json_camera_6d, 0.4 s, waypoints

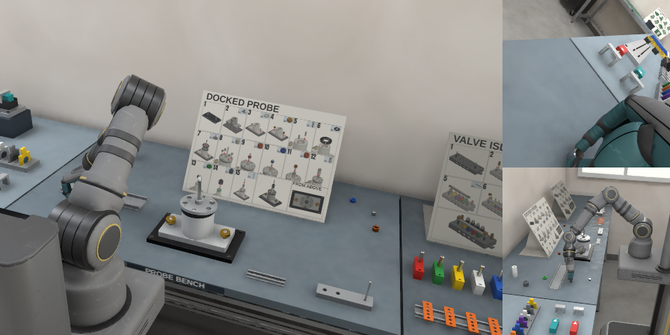R -468 91 1252, -10 87 48, -99 -13 4, 1, tips 13 30 104, 13 50 105, 6 37 56. Base. Camera 1592, 9 -87 -48
{"arm": {"position": [-0.468, 0.091, 1.252], "rotation": [-0.096, 0.473, -0.876, -0.991, -0.132, 0.038], "gripper": 0.001, "thumb": [0.013, 0.030, 0.104], "index": [0.013, 0.050, 0.105], "middle": [0.006, 0.037, 0.056]}, "base": [0.000, 0.000, 0.000]}

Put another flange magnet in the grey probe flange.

{"arm": {"position": [-0.420, 0.058, 1.216], "rotation": [-0.237, 0.451, -0.861, -0.967, -0.197, 0.163], "gripper": 0.001, "thumb": [0.013, 0.038, 0.101], "index": [0.014, 0.043, 0.102], "middle": [0.006, 0.037, 0.054]}, "base": [0.000, 0.000, 0.000]}
